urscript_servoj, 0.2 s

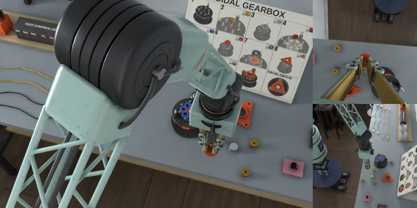R joints 23 39 112 0 28 -20, 687 -277 87, 1 0 -100, 6 100 0, 15. Torso joints 165. Camera 158 -328 1204, 48 19 -86, 29 -96 -6
servoj([0.3992, 0.6858, 1.9597, 0.0021, 0.4868, -0.3440])
rq_move(234)
set_torso([0.165])

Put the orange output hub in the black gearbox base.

servoj([0.3738, 0.6419, 1.9109, 0.0004, 0.5914, -0.2298])
rq_move(255)
